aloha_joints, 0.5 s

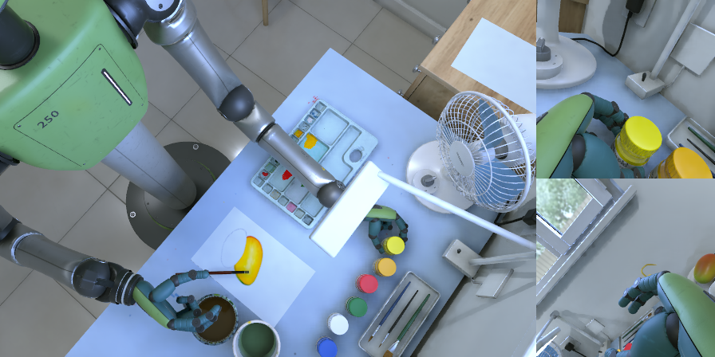R joints -13 20 -9 135 22 -29 83, 462 -111 304, 49 87 -7, 87 -48 4, 52, tips 15 13 124, 24 80 126, 6 80 125, -10 41 66, -21 39 60. L joints 22 5 -6 62 -34 -25 115, 725 253 23, 76 -38 -53, -45 -89 0, 40, tips 15 -18 124, 24 -73 126, 7 -73 125, -10 -41 57, -22 -41 52. Camera 532 -7 1066, -16 18 -97, 77 64 -1
[0.382, 0.081, -0.101, 1.076, -0.597, -0.438, 2.010, 0.41, 0.015, -0.018, 0.124, 0.024, -0.073, 0.126, 0.007, -0.073, 0.125, -0.010, -0.041, 0.057, -0.022, -0.041, 0.052, -0.227, 0.344, -0.152, 2.359, 0.383, -0.503, 1.453, 0.54, 0.015, 0.013, 0.124, 0.024, 0.080, 0.126, 0.006, 0.080, 0.125, -0.010, 0.041, 0.066, -0.021, 0.039, 0.060]

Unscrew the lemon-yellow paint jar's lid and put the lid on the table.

[0.382, 0.081, -0.101, 1.077, -0.595, -0.439, 2.009, 0.26, 0.018, -0.044, 0.118, 0.022, -0.059, 0.122, 0.006, -0.061, 0.121, -0.010, -0.042, 0.056, -0.021, -0.041, 0.052, -0.144, 0.436, -0.152, 2.433, 0.353, -0.815, 1.432, 0.54, 0.015, 0.013, 0.124, 0.024, 0.081, 0.126, 0.006, 0.080, 0.125, -0.010, 0.041, 0.066, -0.021, 0.039, 0.060]
